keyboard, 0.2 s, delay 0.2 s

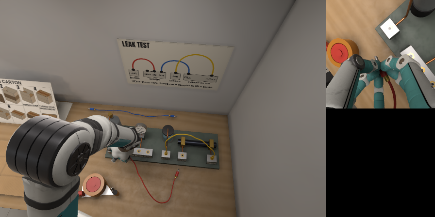R -221 902 299, -37 93 7, 91 38 -16, 15, tips 0 -11 143, 11 -3 142, 13 11 144, -13 11 144, -10 -3 142. Base. Camera 1069, 0 85 53, 100 0 0

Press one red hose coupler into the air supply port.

> a2 r1 x15
